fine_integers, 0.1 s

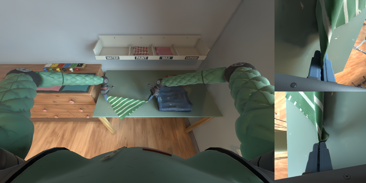R 660 -122 812, -39 49 -78, 92 11 -39, 2. L 664 330 796, -55 0 -84, -84 0 55, 2. Base. Head 0 52. Camera 142 1 1621, 61 0 -79, 0 -100 0
65962,-12227,81174,-17435,-17448,-1044,192,66392,33039,79576,18913,-18917,-5645,203,0,0,0,5,9057

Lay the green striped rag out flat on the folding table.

66222,-12322,80943,-17494,-17523,-1028,282,66825,33030,78948,18868,-18867,-5701,178,-1,3,-1,5,9052
